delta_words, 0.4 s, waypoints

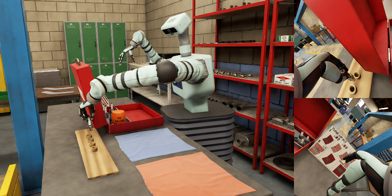R -150 113 1755, 0 100 0, -98 0 -18, 81, tips 13 -10 103, 18 89 104, 3 90 105. L -282 330 1049, 6 97 23, 97 0 -24, 4, tips 13 -30 104, 17 -46 105, 3 -47 105. Base. Camera 448, -1 22 97, 100 3 0

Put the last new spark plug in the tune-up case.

R right 0 L right 49 up 32 near 4 tipaway 0 close 4t500490497i500507497m501504498 B500500500
